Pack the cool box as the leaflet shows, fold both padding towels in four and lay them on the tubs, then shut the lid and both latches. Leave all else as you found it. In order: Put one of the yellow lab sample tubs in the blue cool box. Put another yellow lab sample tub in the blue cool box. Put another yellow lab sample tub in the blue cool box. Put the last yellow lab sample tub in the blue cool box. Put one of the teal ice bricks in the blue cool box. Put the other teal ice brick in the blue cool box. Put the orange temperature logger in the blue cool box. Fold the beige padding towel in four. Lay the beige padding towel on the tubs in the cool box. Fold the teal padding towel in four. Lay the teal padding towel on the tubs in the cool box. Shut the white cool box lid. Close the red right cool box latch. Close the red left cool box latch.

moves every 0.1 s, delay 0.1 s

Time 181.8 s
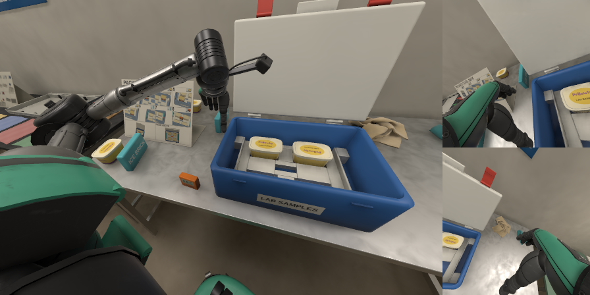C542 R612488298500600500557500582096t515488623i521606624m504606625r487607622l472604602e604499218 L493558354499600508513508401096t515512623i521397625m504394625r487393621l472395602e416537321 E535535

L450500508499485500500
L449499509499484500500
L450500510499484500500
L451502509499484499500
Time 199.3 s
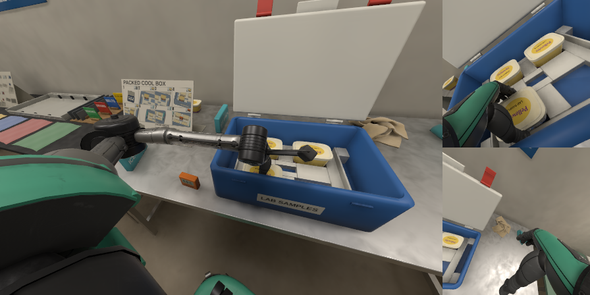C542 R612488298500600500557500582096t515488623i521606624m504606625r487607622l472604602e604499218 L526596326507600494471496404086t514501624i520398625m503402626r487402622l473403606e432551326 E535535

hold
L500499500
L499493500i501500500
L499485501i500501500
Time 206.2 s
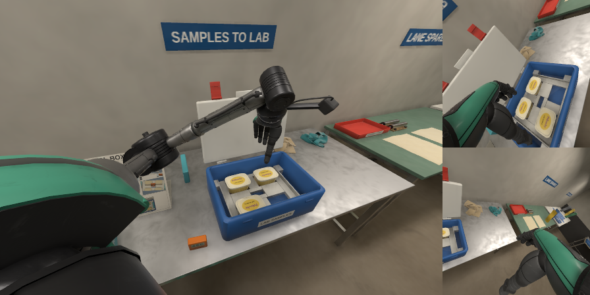C536 R621493309500600500557500582096t515488623i521606624m504606625r487607622l472604602e604500225 L536568343498600493471492404089t515506625i521402626m504401626r488400622l472402606e455559331 E535535

B499504495
B498504494
B498505493
B497506491
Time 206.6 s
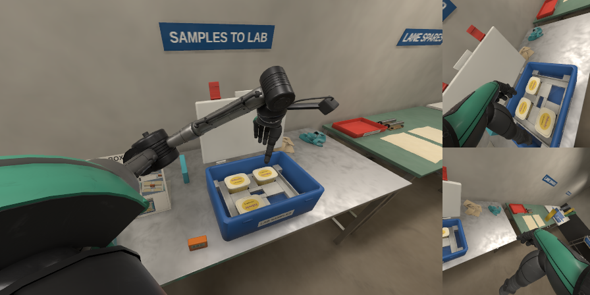C536 R621492309500600500557500582096t515488623i521606624m504606625r487607622l472604602e604500225 L536568343498600493471492404089t515506625i521402626m504401626r488400622l472402606e456559331 E535535

B497507490
B497507489
B497508489
B496509488
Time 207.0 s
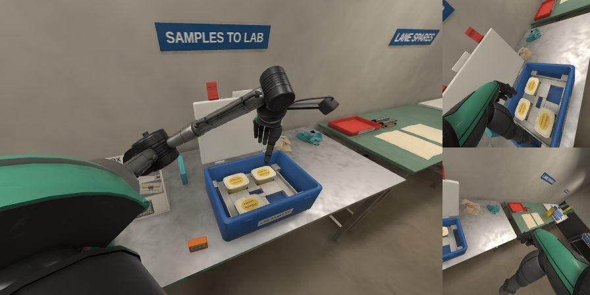C536 R621492309500600500557500582096t515488623i521606624m504606625r487607622l472604602e604500225 L536568343498600493471492404089t515506625i521402626m504401626r488400622l472402606e455559332 E535535

B496510487
B496510487
B496510486
B495510486
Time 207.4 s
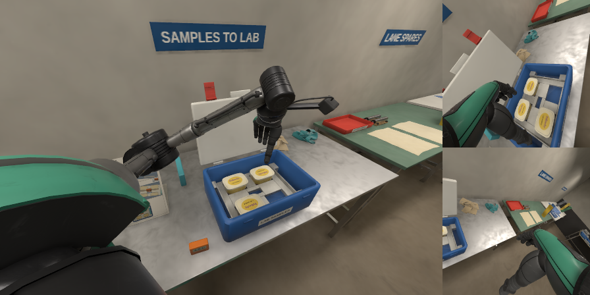C536 R621492309500600500557500582096t515488623i521606624m504606625r487607622l472604602e604500225 L536568343498600493471492404089t515506625i521402626m504401626r488400622l472402606e455559331 E535535

B495510485
B496510485
B496510485
B495511486
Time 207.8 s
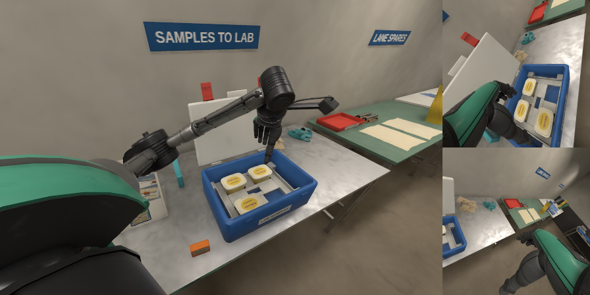C536 R621492309500600500557500582096t515488623i521606624m504606625r487607622l472604602e604500225 L536568343498600493471492404089t515506625i521402626m504401626r488400622l472402606e455559332 E535535

B495511486
B496510486
B496509486
B496509487
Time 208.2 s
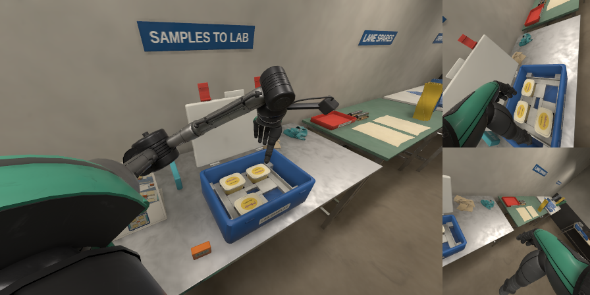C536 R621492309500600500557500582096t515488623i521606624m504606625r487607622l472604602e604500225 L536568343498600493471492404089t515506625i521402626m504401626r488400622l472402606e456559331 E535535

B496509487
B497509488
B497508489
B497507490
